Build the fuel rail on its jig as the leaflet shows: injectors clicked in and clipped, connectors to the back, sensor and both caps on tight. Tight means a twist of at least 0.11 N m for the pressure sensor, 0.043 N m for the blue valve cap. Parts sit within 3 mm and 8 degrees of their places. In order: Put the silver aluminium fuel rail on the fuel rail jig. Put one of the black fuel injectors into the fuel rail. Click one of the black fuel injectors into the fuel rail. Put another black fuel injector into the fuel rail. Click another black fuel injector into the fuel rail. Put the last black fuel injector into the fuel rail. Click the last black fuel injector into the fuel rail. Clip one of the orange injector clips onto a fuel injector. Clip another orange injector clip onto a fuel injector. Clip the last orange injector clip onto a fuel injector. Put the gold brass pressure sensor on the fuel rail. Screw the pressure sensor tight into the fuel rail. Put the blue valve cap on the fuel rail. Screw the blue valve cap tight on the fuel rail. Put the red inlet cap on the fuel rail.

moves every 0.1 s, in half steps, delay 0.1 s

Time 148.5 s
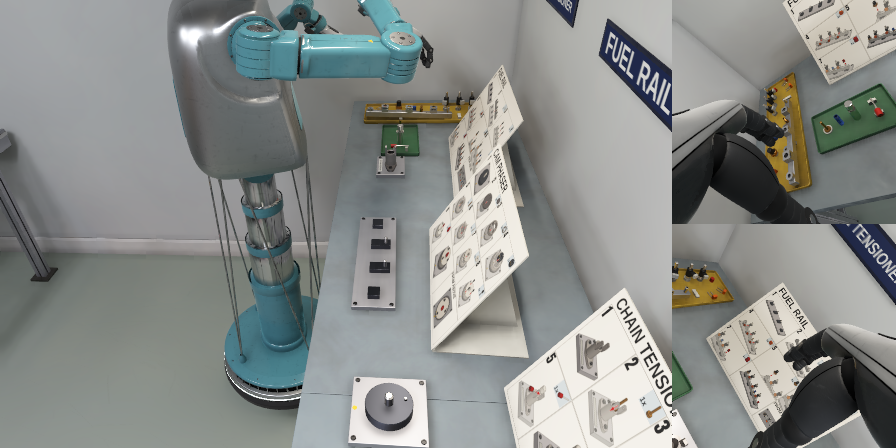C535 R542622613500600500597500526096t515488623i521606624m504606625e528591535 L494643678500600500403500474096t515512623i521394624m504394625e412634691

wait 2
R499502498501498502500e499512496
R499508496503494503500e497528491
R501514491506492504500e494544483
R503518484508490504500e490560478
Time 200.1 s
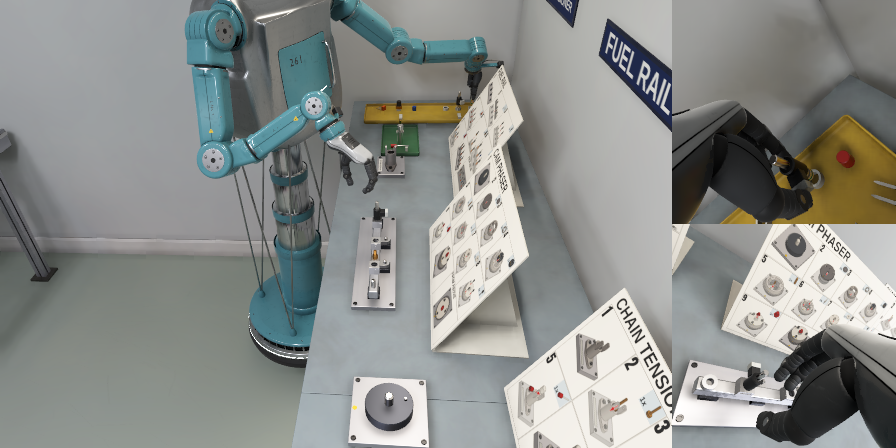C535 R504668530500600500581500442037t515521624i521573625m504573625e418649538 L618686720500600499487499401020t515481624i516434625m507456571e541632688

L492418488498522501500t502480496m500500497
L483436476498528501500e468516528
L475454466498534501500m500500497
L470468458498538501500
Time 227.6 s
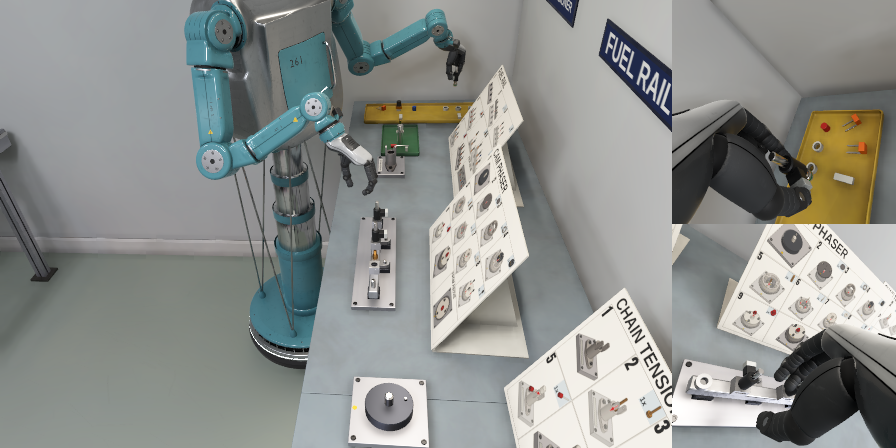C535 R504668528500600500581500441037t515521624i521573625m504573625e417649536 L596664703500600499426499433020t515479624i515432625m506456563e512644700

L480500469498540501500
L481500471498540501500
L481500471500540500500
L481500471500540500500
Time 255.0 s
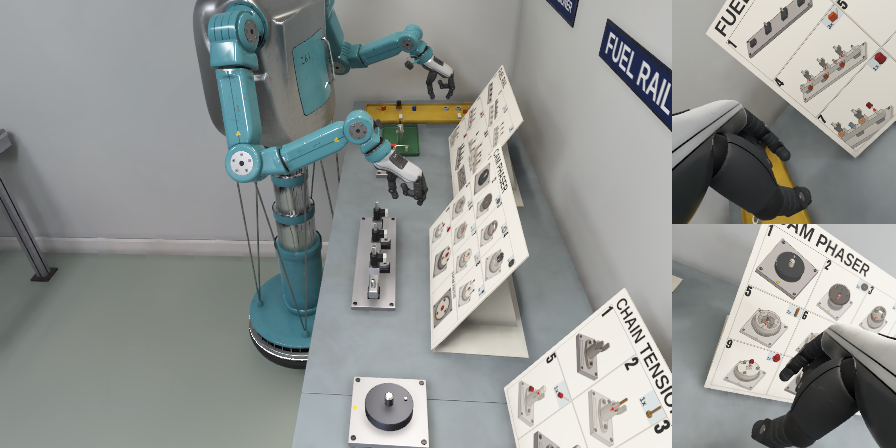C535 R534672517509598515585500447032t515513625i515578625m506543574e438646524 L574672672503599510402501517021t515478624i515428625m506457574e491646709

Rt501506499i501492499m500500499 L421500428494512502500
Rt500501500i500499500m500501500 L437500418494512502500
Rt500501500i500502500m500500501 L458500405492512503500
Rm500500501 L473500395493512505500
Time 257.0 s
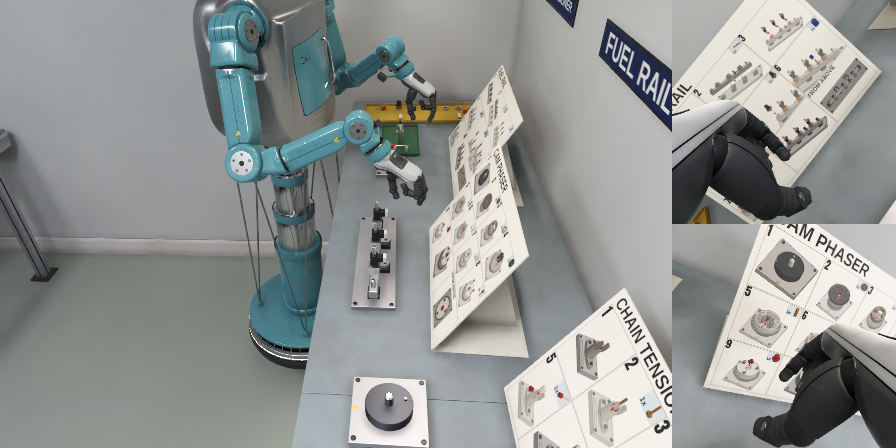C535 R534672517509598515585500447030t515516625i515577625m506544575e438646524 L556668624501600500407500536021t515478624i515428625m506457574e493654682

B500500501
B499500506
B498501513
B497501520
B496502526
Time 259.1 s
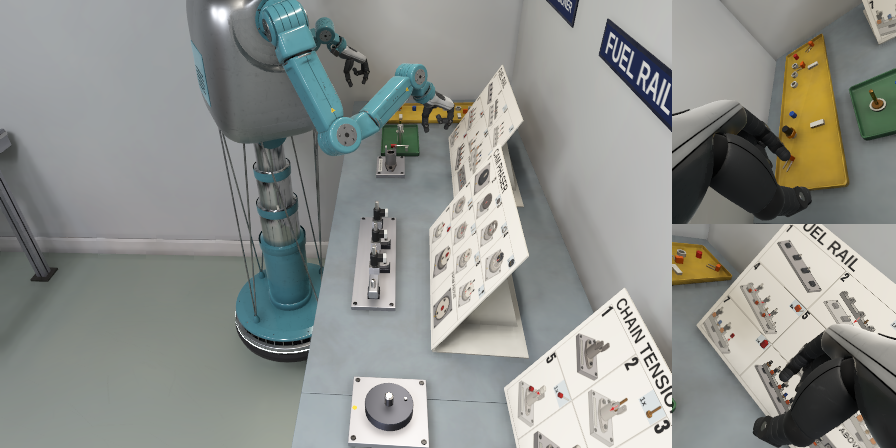C535 R566672622495598517596500527030t515516625i515577625m506544575e496646557 L502668711500600500410501456021t515478624i515428625m506457574e416654704

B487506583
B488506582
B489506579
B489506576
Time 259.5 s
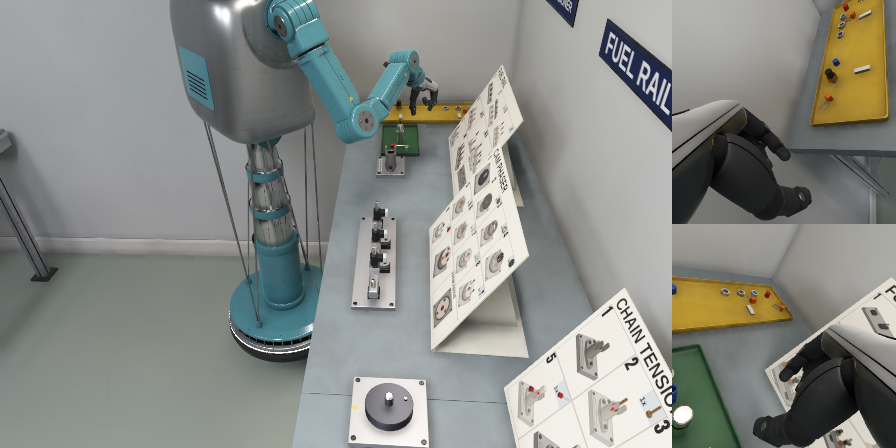C535 R558672652492598515588500547030t515516625i515577625m506544575e504646570 L477668724500600500422501437021t515478624i515428625m506457574e398654700

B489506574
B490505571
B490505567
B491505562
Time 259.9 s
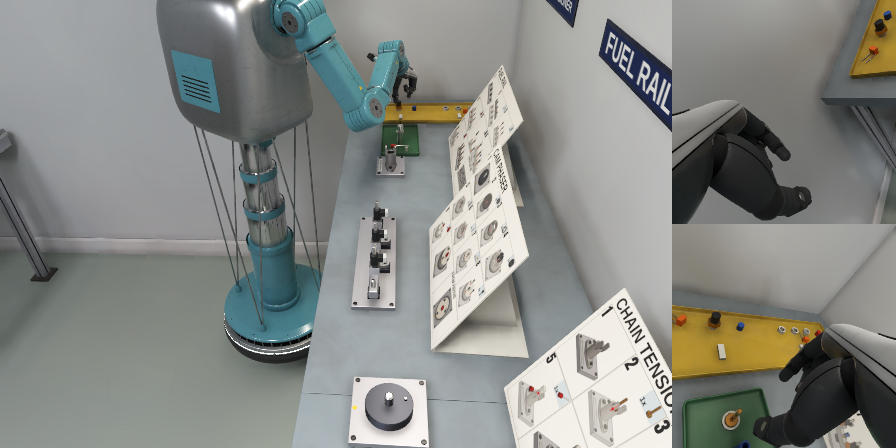C535 R543672682488598513574500568030t515516625i515577625m506544575e511646592 L446668733500600500440501420021t515478624i515428625m506457574e373654687

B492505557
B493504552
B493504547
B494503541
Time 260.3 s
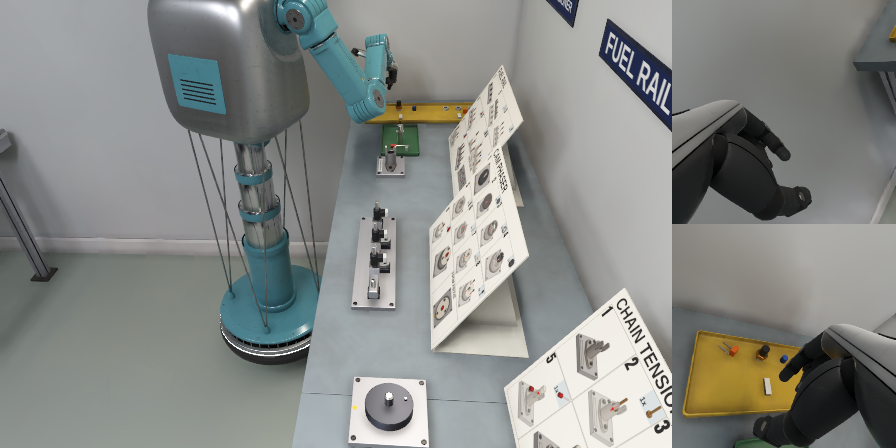C535 R529672700486598511562500579030t515516625i515577625m506544575e512646606 L426668734500600501454501411021t515478624i515428625m506457574e361654677

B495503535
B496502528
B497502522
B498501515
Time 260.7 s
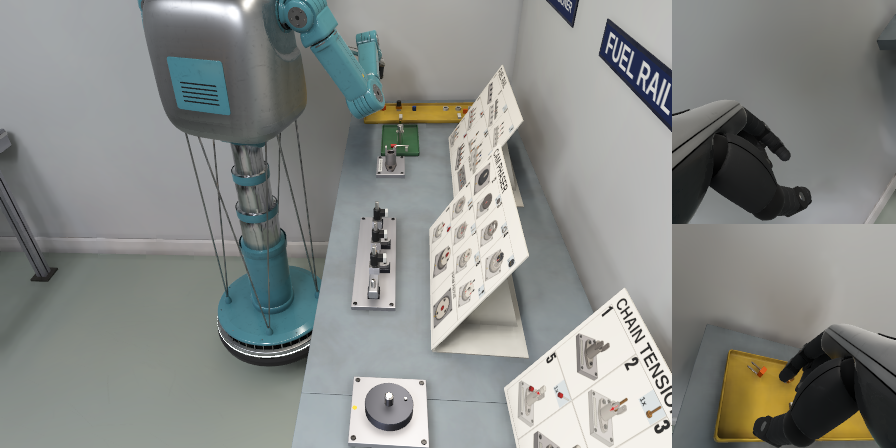C535 R521672708485598510554500584030t515516625i515577625m506544575e512646613 L414668733500600501462501407021t515478624i515428625m506457574e354654670

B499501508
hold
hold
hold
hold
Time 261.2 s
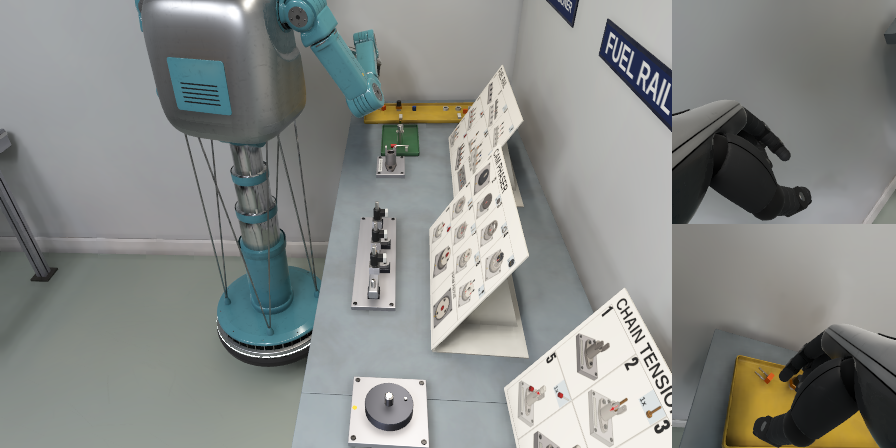C535 R519672710485598509553500585030t515516625i515577625m506544575e512646614 L412668733500600501464500407021t515478624i515428625m506457574e354654670

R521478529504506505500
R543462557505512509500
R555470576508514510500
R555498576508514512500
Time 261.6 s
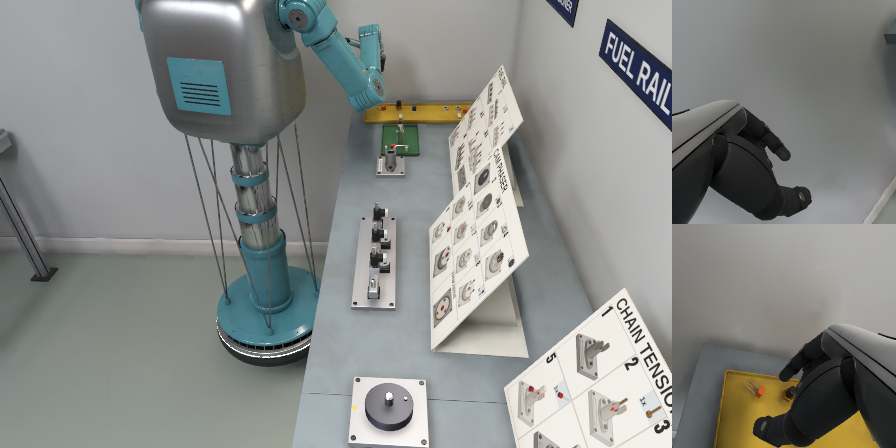C535 R526667719481597514559500581030t515516625i515577625m506544575e514644624 L412668733500600501464501407021t515478624i515428625m506457574e354654670

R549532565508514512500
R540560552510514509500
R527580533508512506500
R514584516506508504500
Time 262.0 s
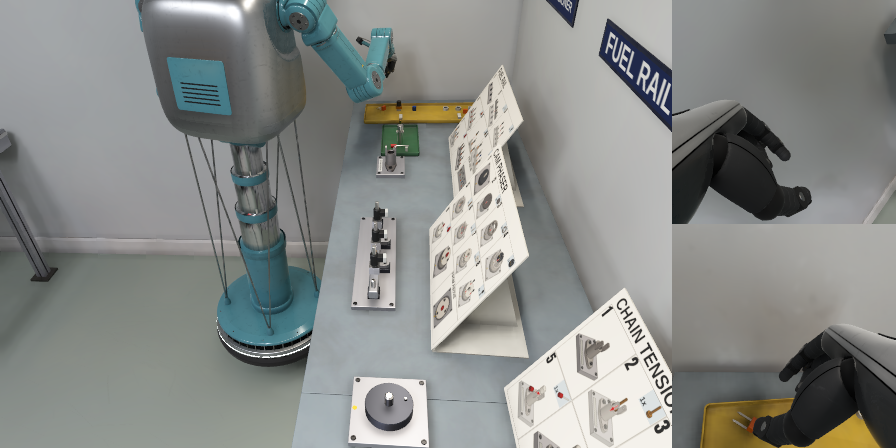C535 R534677731475595521566501575030t515516625i515577625m506544575e511643633 L412668733500600501464501407021t515478624i515428625m506457574e354654669

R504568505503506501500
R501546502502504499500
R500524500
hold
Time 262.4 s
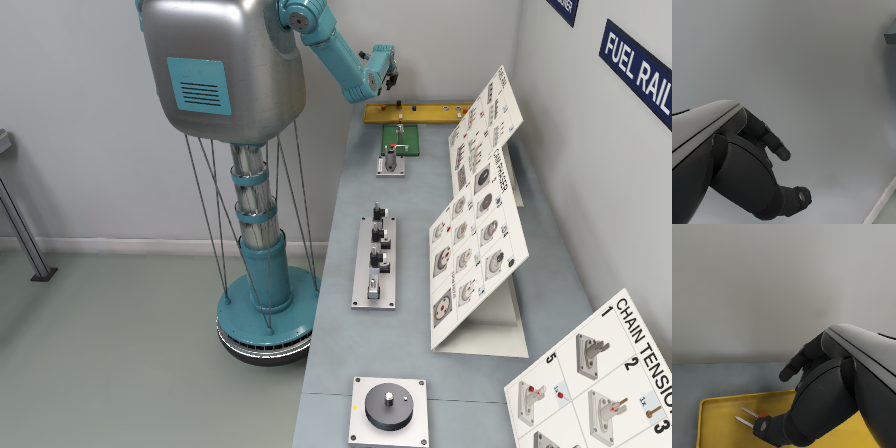C535 R535687732475594523568500574030t515516625i515577625m506544575e509644633 L412668733500600501464501407021t515478624i515428625m506457574e354654670

hold
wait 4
R498500501
hold
hold
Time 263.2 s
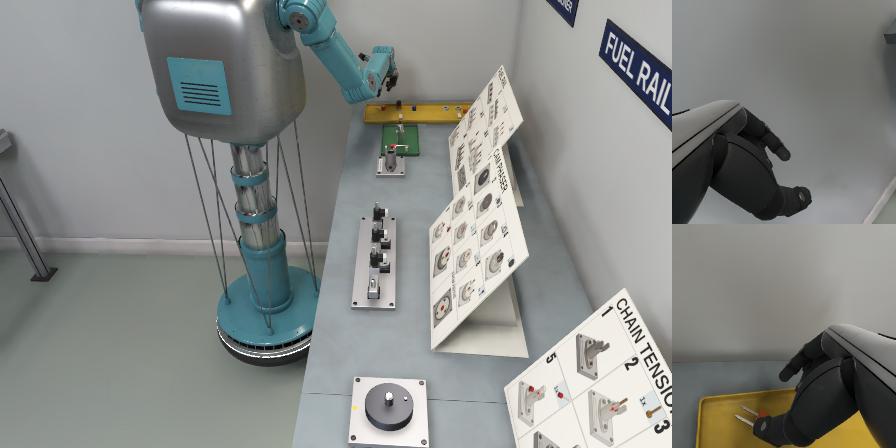C535 R535687732475594523568500573030t515516625i515577625m506544575e509644633 L412668733500600501464500407021t515478624i515428625m506457574e354654670

hold
R500516500t500506500i500496500
R502532499500498500500
R502546499t500506500i500496500
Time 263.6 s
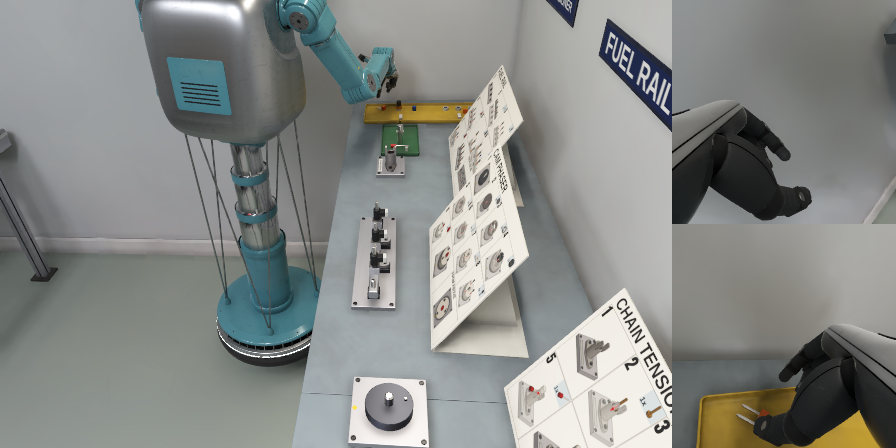C535 R535691732475594523567500574025t515519625i515575625m506544575e508644633 L412668733500600501464501407021t515478624i515428625m506457574e354654670

R503550501t500505500i500496500
R501548502t500505500i500496500
R501542502t500505500i500496500
R500530500502500499500t500505500i500496500
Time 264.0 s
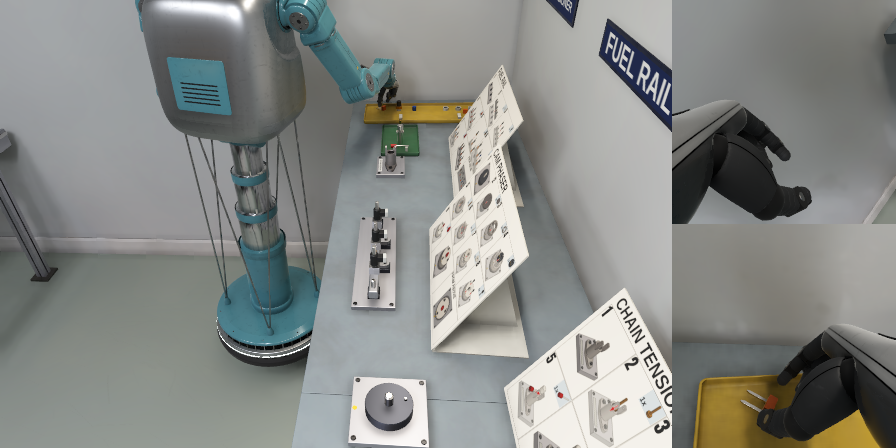C535 R535701732475594522567500574017t515525625i515571625m506544575e507644635 L412668733500600501464501407021t515478624i515428625m506457574e354654670

R500520500t500505500i500496500
Rt500505500i500496500
Rt500505500i500496500
R500500500t500505500i500496500
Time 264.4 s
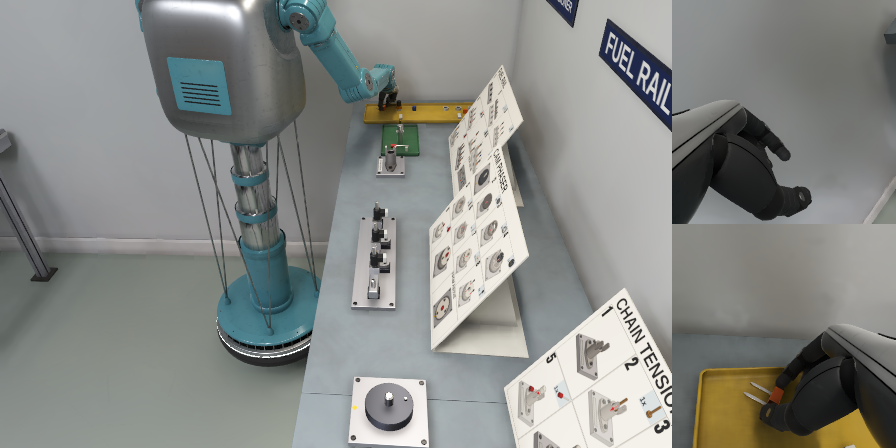C535 R535703732475594523567500574009t516531625i516566625m506544575e506644636 L412668733500600501464501407021t515478624i515428625m506457574e354654670

Rt500505500i500496500
Rt500505500i500496500
Rt500501500i500498500
Rt500505498i500496499m500500499
R500488500t500510496i501491497m500500497
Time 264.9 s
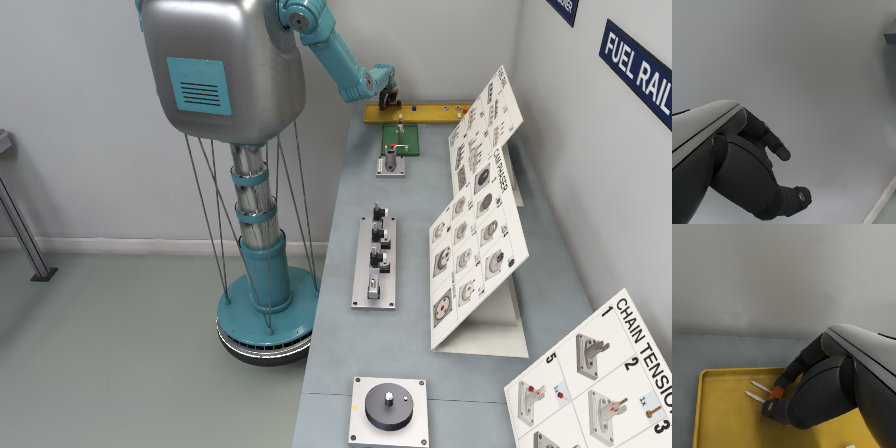C535 R535703732475594523567500574005t516534625i516564626m506544575e506644636 L412668733500600501464501407021t515478624i515428625m506457574e354654670

R500466500t501514495i502487496
R500438500m500500497
R500416500m500500497
R500402500m500500497
